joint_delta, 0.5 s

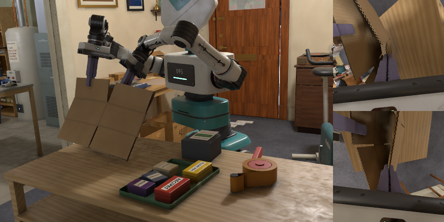R joints 113 25 -78 78 -85 105 -42, 535 -121 272, 26 4 -96, 96 13 26, 3. L joints 128 4 -94 105 -91 90 16, 442 -37 220, 63 8 -77, -77 -8 -64, 2. Torso joints 307. Base. Camera 1144 1340 517, -55 -80 -24, -82 57 -6

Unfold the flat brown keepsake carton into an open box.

R655491295449667497751498 L460619619538603449162498 T501 B500500500
